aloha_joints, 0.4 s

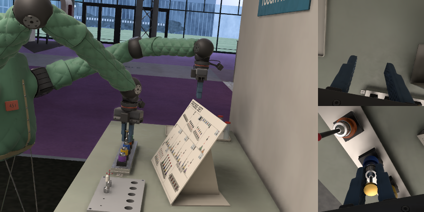R joints 132 16 -131 111 -55 55 159, 667 26 924, 0 0 -100, 100 1 0, 17. L joints 121 43 -111 82 111 -93 53, 873 329 1092, 0 0 -100, 30 -95 0, 46. Torso joints 513. Base. Camera 1300 -1466 1375, -32 93 -19, 94 34 8
[2.107, 0.753, -1.943, 1.435, 1.942, -1.629, 0.928, 0.42, 2.312, 0.278, -2.290, 1.945, -0.963, 0.968, 2.769, 0.15, 0.513, 0.000, 0.000, 0.000]

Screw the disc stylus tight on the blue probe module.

[2.107, 0.754, -1.942, 1.436, 1.942, -1.629, 0.928, 0.42, 2.313, 0.277, -2.292, 1.944, -0.962, 0.969, 2.775, 0.27, 0.513, 0.000, 0.000, 0.000]
